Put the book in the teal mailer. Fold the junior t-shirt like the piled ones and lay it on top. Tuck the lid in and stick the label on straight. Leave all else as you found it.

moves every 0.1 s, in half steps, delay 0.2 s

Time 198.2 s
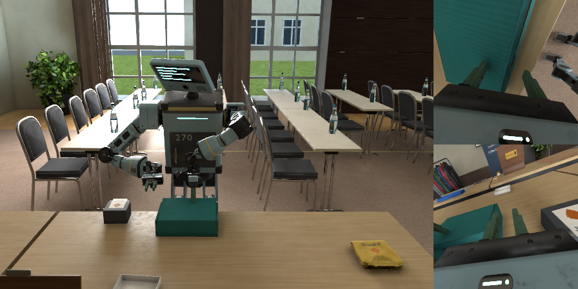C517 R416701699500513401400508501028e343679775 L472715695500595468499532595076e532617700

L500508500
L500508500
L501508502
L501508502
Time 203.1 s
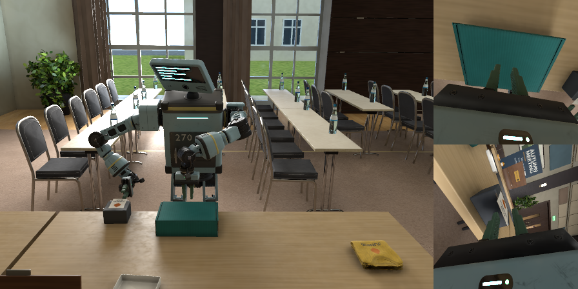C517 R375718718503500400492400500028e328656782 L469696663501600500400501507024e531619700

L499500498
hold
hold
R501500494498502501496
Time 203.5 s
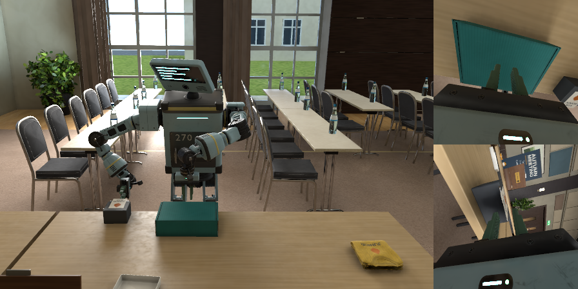C517 R373719718504500400500400500028e328655782 L468696661500600501400500499024e531620700

R500502486
R500504476500500500496
R502504469
R503502466500500500497
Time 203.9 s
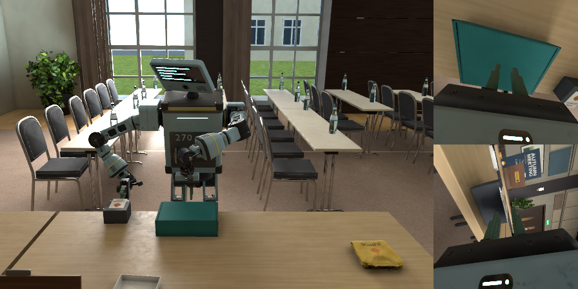C517 R373720716504499400500400501020e328656782 L468696661500600501400500499024e531620700

R502502469
R500500476
R500500483
R500500490
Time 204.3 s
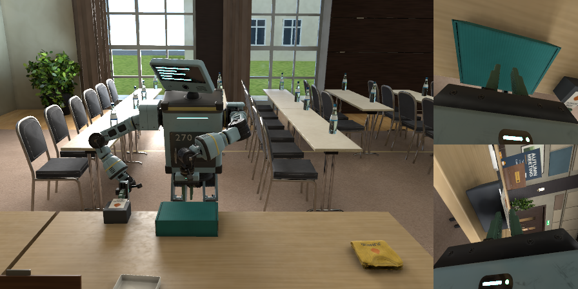C517 R374720709504499400500400501017e329658780 L468696661500600501400500499024e531620700

hold
hold
hold
R500500500500500500492
hold
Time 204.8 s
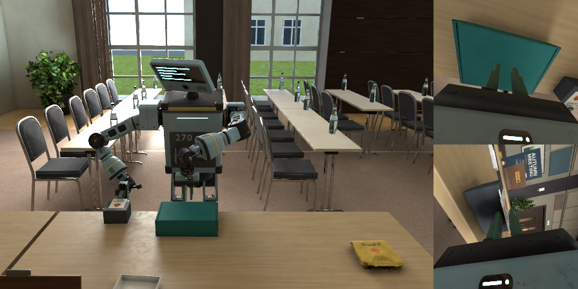C517 R374720707504500400500400501017e329658780 L468696661500600501400500499024e531620700

R500500500500500500495
R500500500500500500497
R500500500500500500497
hold
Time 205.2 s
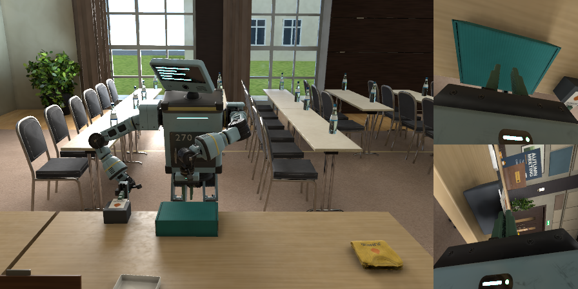C517 R374720707504499400500400501001e329658780 L468696661500600501400500499024e531620700

hold
hold
hold
hold
R500498500503500500500
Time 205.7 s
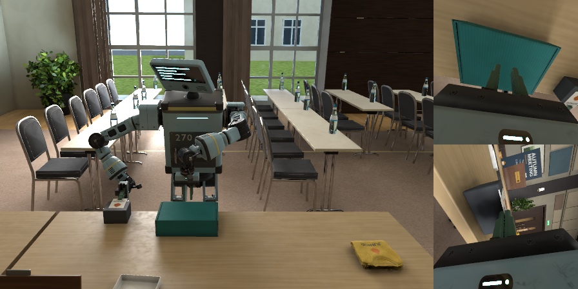C517 R374720707504499400500400501000e329658780 L468696661500600501400500499024e531620700

R500498500504500499500
R500496500506500501500
R500492500508500501500
R502490499510500500500
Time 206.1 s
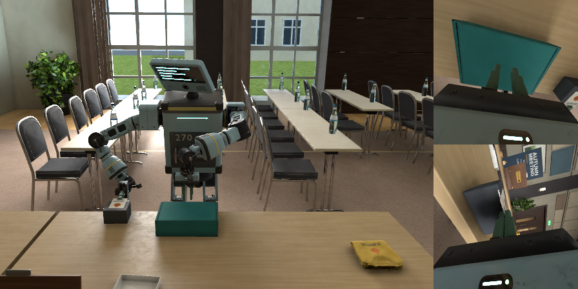C517 R374720707504501400500400499000e328657779 L468696661500600501400500499024e531620700

R500492497510500500500
R500492497510500500500
R500490497507500500500
R499490498507500500500
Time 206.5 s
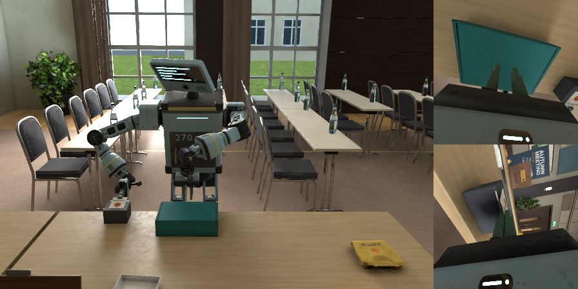C517 R374718707504508400501400492000e327653779 L468696661500600501400500499024e531620700

R499490498507500500500
R502492499507500500500
R502494499506500501500
R499494498506500501500
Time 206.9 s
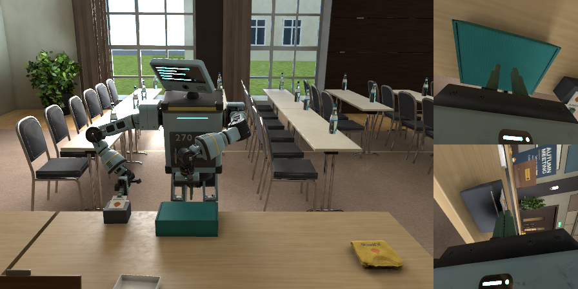C517 R374716707504514401500401486000e325648779 L468696661500600501400500499024e531620700

R499496498503500500500
hold
hold
hold
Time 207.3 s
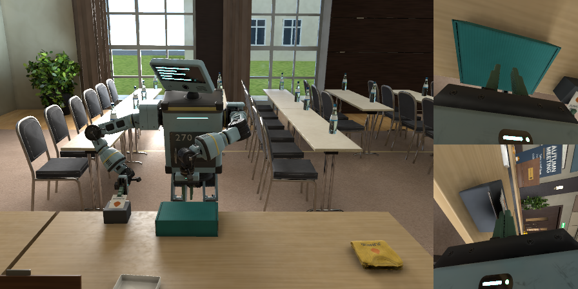C517 R374715706504518402501402482000e324646778 L468696661500600501400500499024e531620700

R500496500
R502488499
R502480496
R504474495497500500500
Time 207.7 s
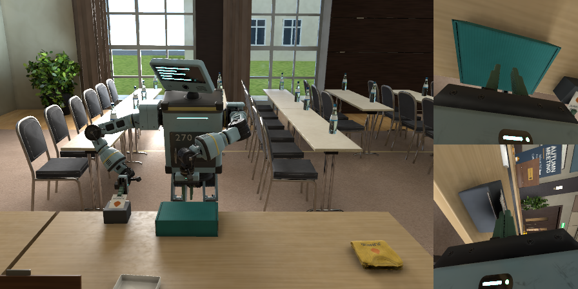C517 R374714706504518402501402482000e324646778 L468696661500600501400500499024e531620700

R507472495
R508472494496500501500
R507476495494498499500
R505484497
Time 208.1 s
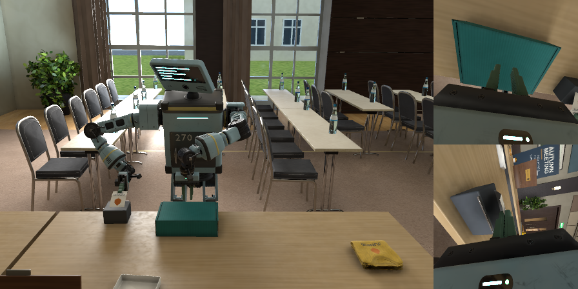C517 R375708705504516401501401484000e324643778 L468696661500600501400500499024e531620700

R503492498
hold
hold
R514496495498502501500
